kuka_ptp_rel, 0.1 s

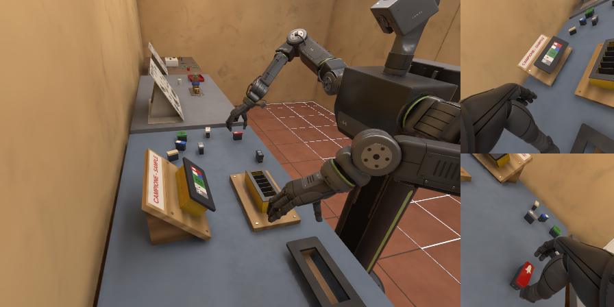R joints -7 113 -25 125 46 -23 67, 419 -392 61, 0 0 -100, 100 4 0, 58, tips 13 5 105, 20 75 106, 5 75 105, -8 34 56, -18 33 50. L joints 115 74 -113 116 -95 53 -159, 500 280 172, 0 0 -100, -91 41 0, 81, tips 13 10 103, 18 -89 104, 3 -90 105, -11 -90 102, -24 -88 86. Torso joints 696. Base. Camera 748 598 539, -25 -82 -51, -96 27 4

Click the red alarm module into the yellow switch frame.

R: PTP_REL {A1 -0.06, A2 -0.04, A3 0.11, A4 0.01, A5 0.01, A6 -0.08, A7 0.00}
R: GRIP(58.0)
R: SET_thumb({thumb_x 0.0, thumb_y 1.0, thumb_z 0.0})
R: SET_middle({middle_x 0.0, middle_y -1.1, middle_z 0.0})
